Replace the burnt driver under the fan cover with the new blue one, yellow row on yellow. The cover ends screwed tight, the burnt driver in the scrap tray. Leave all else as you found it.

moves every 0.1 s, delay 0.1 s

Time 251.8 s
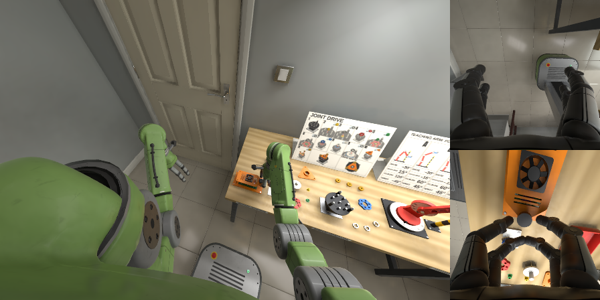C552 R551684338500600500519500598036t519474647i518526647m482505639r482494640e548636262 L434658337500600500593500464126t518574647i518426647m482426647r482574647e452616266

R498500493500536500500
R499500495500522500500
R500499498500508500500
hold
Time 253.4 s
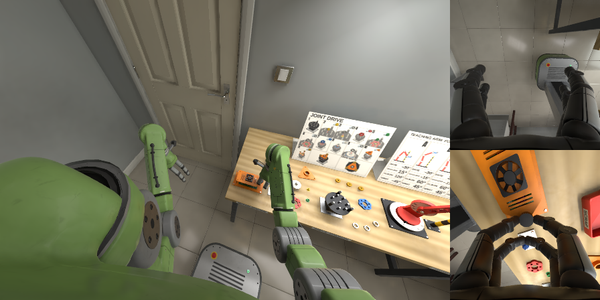C552 R550684335500600500562500578019t518486649i518521648m482505639r482494640e548637260 L434658338500600500593500464126t518574647i518426647m482426647r482574647e452617266

Rt500520492i500483495
hold
hold
R503500502500493500500
R503500503501485500500
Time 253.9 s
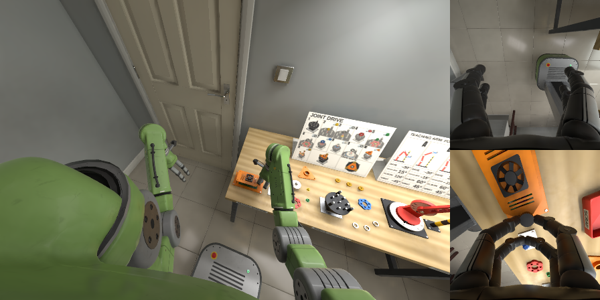C552 R549683335499600500561501579019t518487649i518521649m482505639r482494640e548637261 L434658338500600500593500464126t518574647i518426647m482426647r482574647e452617267

R503500504501482499500
R503500504501482499500
R503501505500482499500
R503501505500481500500
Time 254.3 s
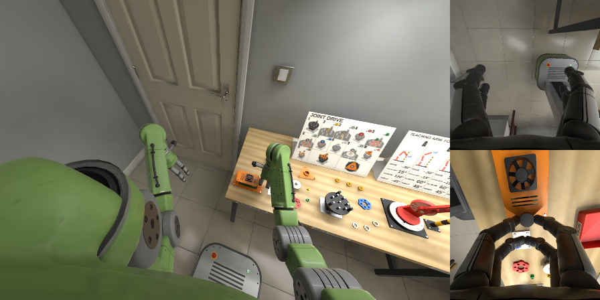C552 R550684337499600500538500592019t518487649i518521649m482505639r482494640e548637261 L434657338500600500593500464126t518574647i518426647m482426647r482574647e452617267

R502501505501481500500
R502501505501482499500
R501500504501482499500
R501500505500482500500
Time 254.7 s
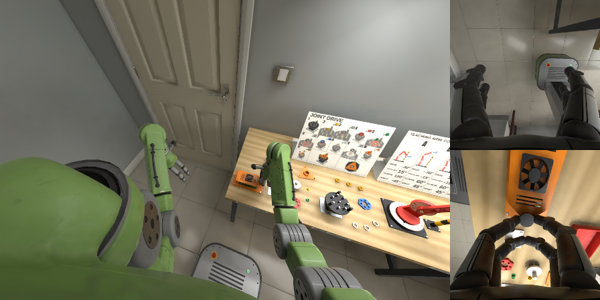C552 R550684338499600500511500599019t518486649i518521649m482505639r482494640e548636263 L434657338500600500593500464126t518574647i518426647m482426647r482574647e452617267

R501500505500482500500
R500500504501482500500
R499500504501482499500
R499500505501481499500
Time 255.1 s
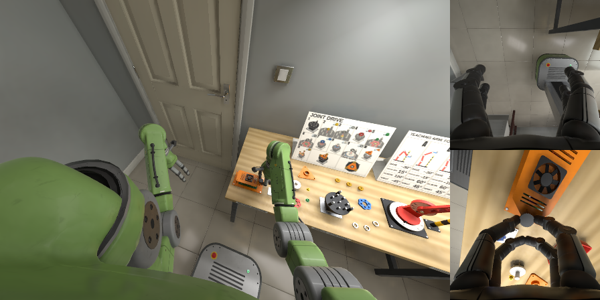C552 R551683339499600500484500599019t518486649i518521649m482505639r482494640e548635263 L434657338500600500593500464126t518574647i518426647m482426647r482574647e452617267

R498500505501481500500
R498500505501482500500
R497500504500482500500
R496500504500482500500
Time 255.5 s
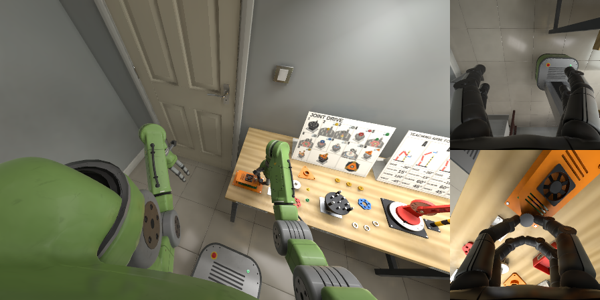C552 R550683340499600500458500591019t518486649i518521649m482505639r482494640e548634265 L434657338500600500593500464126t518574647i518426647m482426647r482574647e452617267

R497500504501482500500
R497500504501482500500
R496500504501481500500
R496500504501481500500
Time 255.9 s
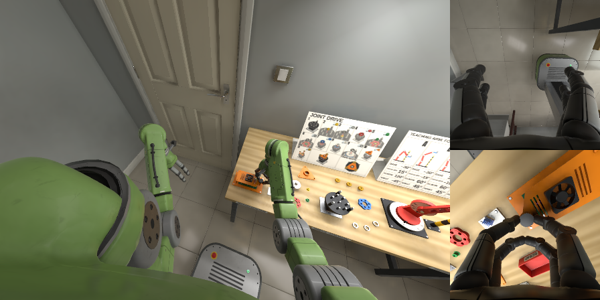C552 R550683341499600499435500576019t519486649i518521649m482505639r482494640e548633266 L434657338500600500593500464126t518574647i518426647m482426647r482574647e451617267

R496500503501482500500
R496500503501482500500
R495501502501482500500
R495501502500482500500
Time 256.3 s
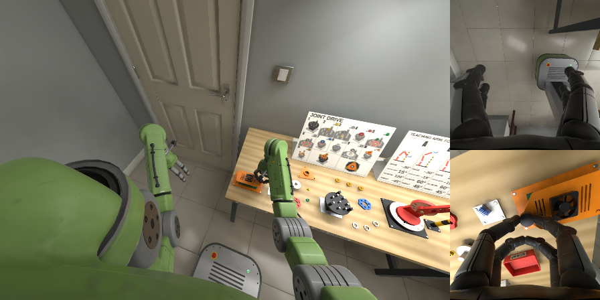C552 R549683342500600500417500555019t519486649i518521649m482505639r482494640e547632266 L434657338500600500593500464126t518574647i518426647m482426647r482574647e451617267

R494501502500482500500
R494500502501481500500
R495500501501481501500
R495500501500482501500
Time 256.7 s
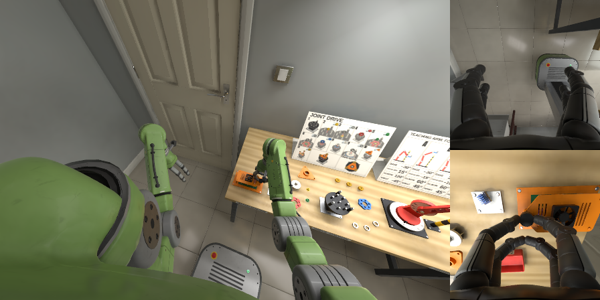C552 R548683343500600500405500530019t519486649i518521649m482505639r482494640e546632267 L433657338500600500593500464126t518574647i518426647m482426647r482574647e451616266

R494500500500482500500
R494500500501482500500
R494500499501482501500
R494500499500481501500
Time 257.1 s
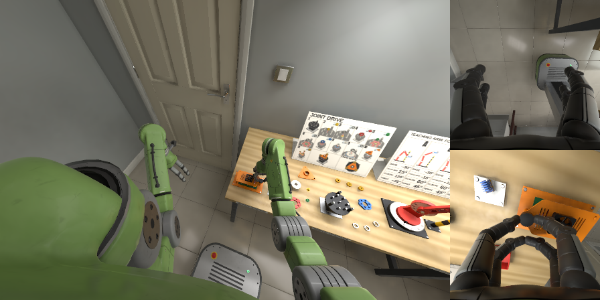C552 R547683343500600500400500504019t519486649i518521649m482505639r482494640e546631267 L433657338500600500593500464126t518574647i518426647m482426647r482574647e451616266

R494500499500481500500
R494500499500482500500
R494500499500482501500
R494500498500483501500
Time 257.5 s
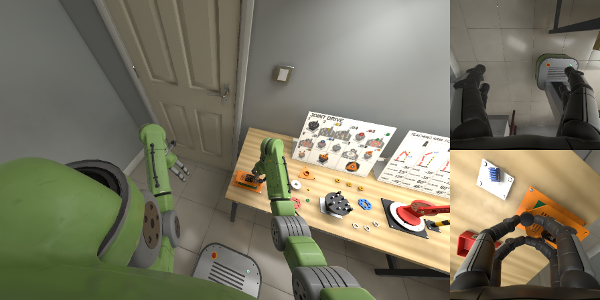C552 R545683343500600500403500476019t519487649i518521649m482505639r482494640e546631267 L433657337500600500593500464126t518574647i518426647m482426647r482574647e451616266

R495500498500489500500
hold
hold
R496500498500492501500
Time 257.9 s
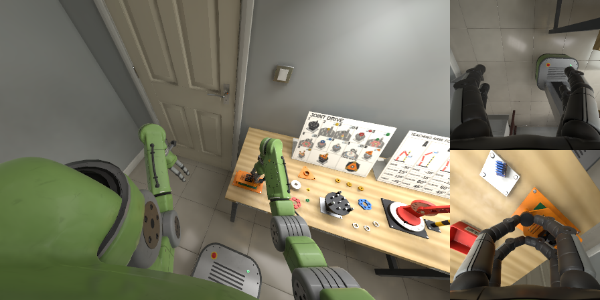C552 R544683343500600500407500464019t519486649i518521649m482505639r482494640e545630267 L433657337500600500593500464126t518574647i518426647m482426647r482574647e451616266

R495499497500484501500
R495499496500481501500
R495500496500481501500
R495500496500481500500
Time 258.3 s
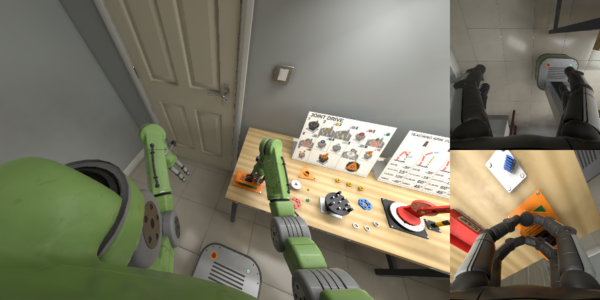C552 R544683342500600500417499444019t519487649i518521649m482505639r482494640e545630266 L433657337500600500593500464126t518574647i518426647m482426647r482574647e451616266

R495500496500481500500
R495500496500481501500
R496500495500481501500
R496499495500481500500
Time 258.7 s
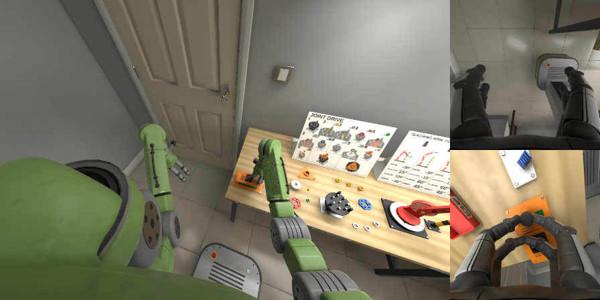C552 R542683342500600500436500423019t519487649i518521649m482505639r482494640e545630265 L433657337500600500593500464126t518574647i518426647m482426647r482574647e452616266

R496499495500481500500
R497499494500481501500
R497499494500481501500
R497499494500481500500
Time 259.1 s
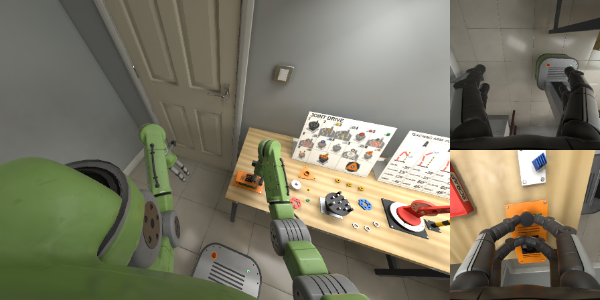C552 R542683341499600500461500408019t519487649i518522649m482505639r482494640e545630264 L434658337500600500593500464126t518574647i518426647m482426647r482574647e452616265

R498500494500481500500
R498499494500481500500
R498499493500481500500
R499499494499481500500
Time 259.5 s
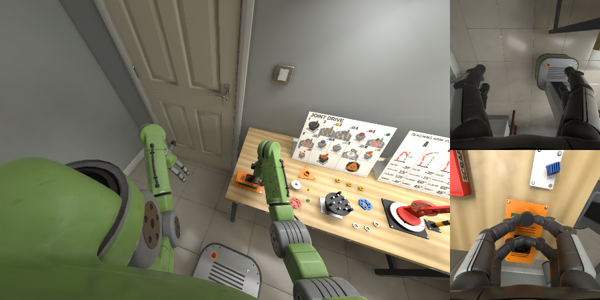C552 R541683339500600500488500401019t519487649i518522649m482505639r482494640e545630262 L434658337500600500593500464126t518574647i518426647m482426647r482574647e452616265

R500499494499481500500
R500499494500481500500
R500499494500481500500
R501499494500481500500
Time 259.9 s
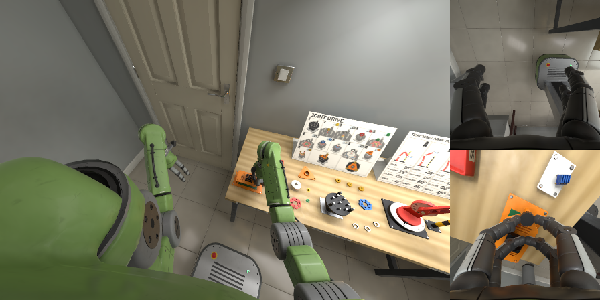C552 R541683338500600500517500401019t519487649i518522649m482505639r482494640e545630261 L434658337500600500593500464126t518574647i518426647m482426647r482574647e452616265

R502499494500481500500
R502499494500481500500
R502499494500481500500
R503499494500481500500
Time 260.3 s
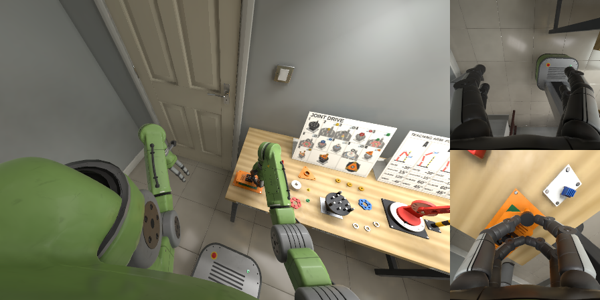C552 R541683337500600500544500410019t519487649i518522649m482505639r482494640e545630260 L434658337500600500593500464126t518574647i518426647m482426647r482574647e452616265

R504499495500481500500
R504499495500481500500
R505499495500481500500
R505499496500481500500
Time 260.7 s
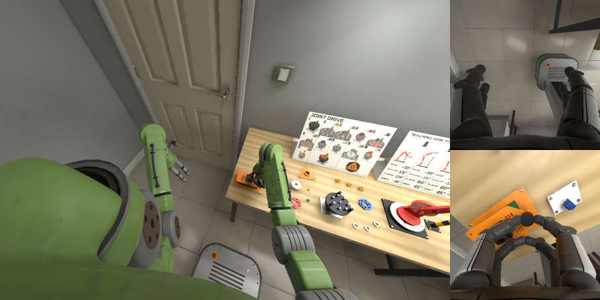C552 R542683336499600500568500426019t519487649i518522649m482505639r482494640e545630259 L434658337500600500593500464126t518574647i518426647m482426647r482574647e452616266

R505499496500481499500
R505498496501481499500
R505498496501481500500
R505498497500481500500
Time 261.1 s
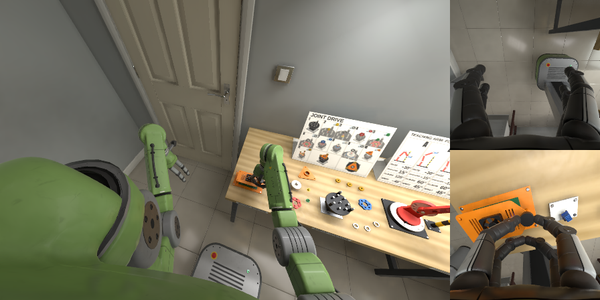C552 R543683334499600500586500448019t519487649i518522649m482505639r482494640e546629258 L434658337500600500593500464126t518574647i518426647m482426647r482574647e452616266

R505498497500481499500
R505498497501481499500
R506498498501481500500
R506498499500481500500e502501501
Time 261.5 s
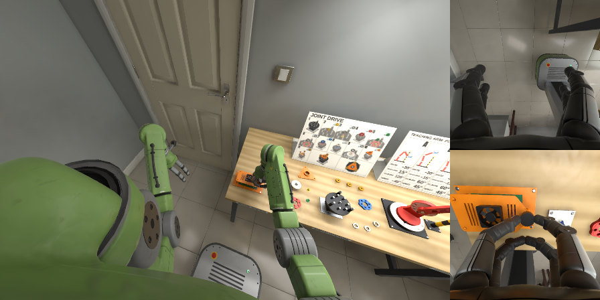C552 R544683334500600500597500475019t519487649i518522649m482505639r482494640e546629257 L434658337500600500593500464126t518574647i518426647m482426647r482574647e452616266

R506498499500481500500
R506498500501481500500
R506498500501481500500
R506498500501481499500
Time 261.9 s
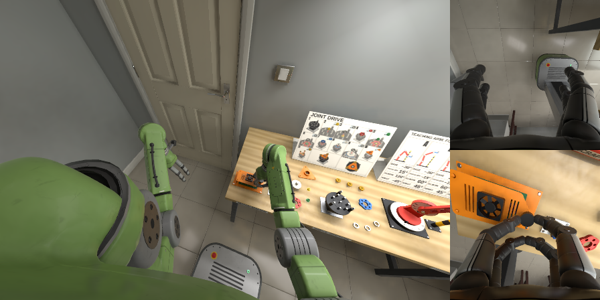C552 R545682334499600499600501503019t518487649i518522649m482505639r482494640e547628257 L434657338500600500593500464126t518574647i518426647m482426647r482574647e452616266

R506498501501481499500
R506498501501481500500
R506498501501482500500
R505498501501489499500
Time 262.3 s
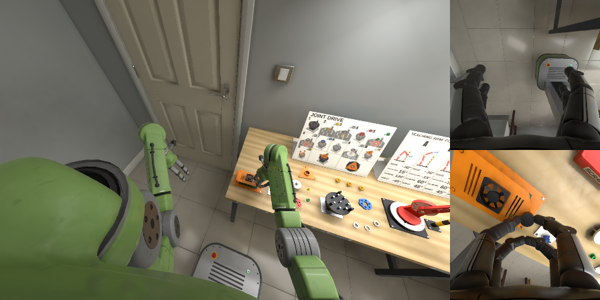C552 R547682334499600500595501531019t518487649i518522649m482505639r482494640e547627258 L434657338500600500593500464126t518574647i518426647m482426647r482574647e452616266

hold
R503497501
R503496501
hold
R503496501501500500500
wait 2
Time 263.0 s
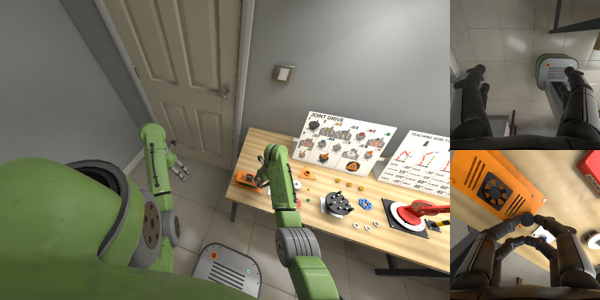C552 R547682334500600499593501537019t518487649i518522649m482505639r482494640e547627257 L434657338500600500593500464126t518574647i518426647m482426647r482574647e452616266

R502496501
R501496500
R500496500
R499497500501500500500
R500496500501497500500
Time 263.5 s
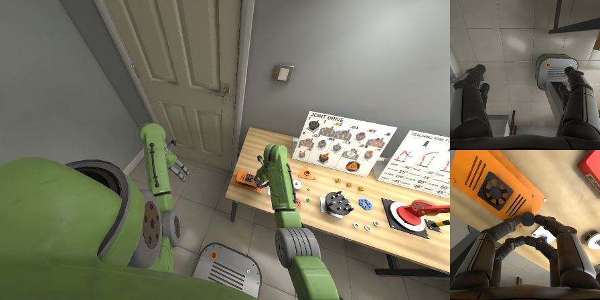C552 R546682333500600499593500537019t518488649i518523650m482505639r482494640e547627257 L434657338500600500593500464126t518574647i518426647m482426647r482574647e452616266

R501496500501493500500
R502496500501492500500
R502497500501493500500
R501497500500496500500
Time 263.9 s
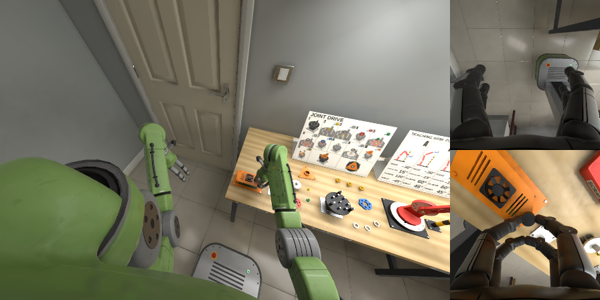C552 R547682333500600500589500545019t518489649i518524650m482505639r482494640e546627257 L434657337500600500593500464126t518574647i518426647m482426647r482574647e452616266

hold
hold
R501498499
R501500499
hold
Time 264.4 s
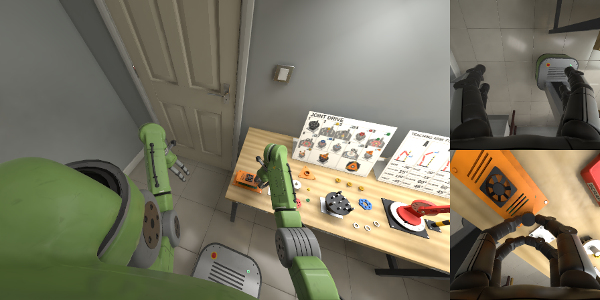C552 R547682333500600499588500548019t518489649i518524650m482505639r482494640e547626257 L434657337500600500593500464126t518574647i518426647m482426647r482574647e452616266

hold
hold
Rt500500498i500506500
Rt500487498i500511500
Rt500490496i500513500
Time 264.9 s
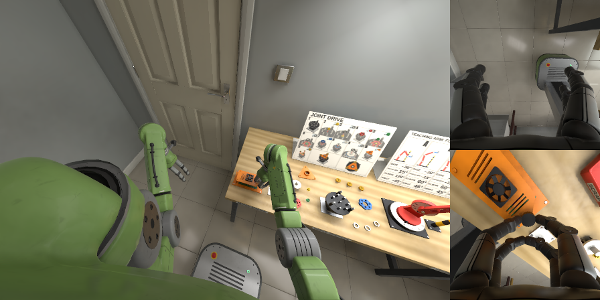C552 R547682334500600500588500548022t518487648i518526650m482505639r482494640e547626257 L434657338500600500593500464126t518574647i518426647m482426647r482574647e452616266

Rt500488497i500508500
Rt500490500i500500499
Rt500494501i500496498
Rt500499502
